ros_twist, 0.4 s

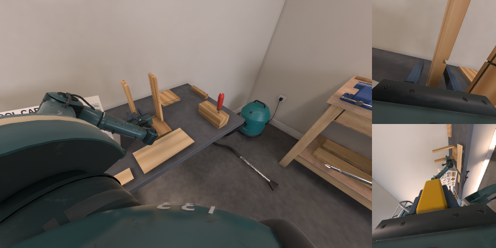R 376 -265 301, 1 100 0, 0 0 -100, 42. L 401 596 107, 35 94 0, 93 -35 2, 50. Base. Head 34 43. Camera 98 47 549, 60 41 -68, 57 -82 0

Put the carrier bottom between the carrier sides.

right_twist: {linear: {x: 0.000, y: 0.000, z: 0.000}, angular: {x: 0.00, y: 0.00, z: 0.00}}
right_gripper: {position: 0.032}
left_twist: {linear: {x: -0.009, y: -0.024, z: 0.003}, angular: {x: 0.00, y: 0.00, z: -0.04}}
left_gripper: {position: 0.050}
cmd_vel: {linear: {x: 0.000, y: 0.000}, angular: {z: 0.000}}
head: {pan: 0.00, tilt: 0.00}
